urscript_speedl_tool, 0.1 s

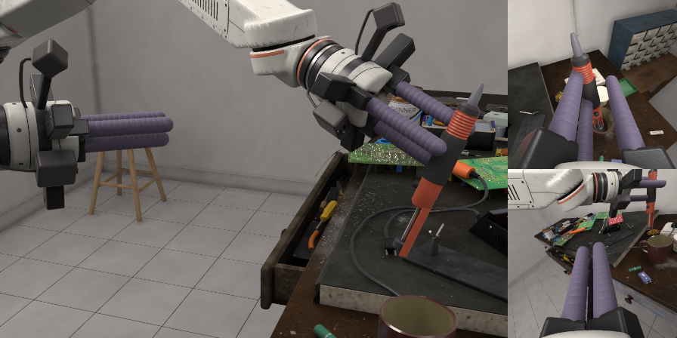R -104 172 625, 88 6 46, 44 -45 -78, 10. L 192 173 560, 64 33 -69, -65 -24 -72, 37. Camera 1347, 0 33 94, 100 0 0

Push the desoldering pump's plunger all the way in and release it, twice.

speedl(in_tool([-0.001, 0.003, -0.008, 0.00, 0.00, 0.00]), a=5) # right
rq_move(233) # right
speedl(in_tool([-0.017, 0.127, 0.150, -0.06, 0.21, 0.66]), a=5) # left
rq_move(193) # left
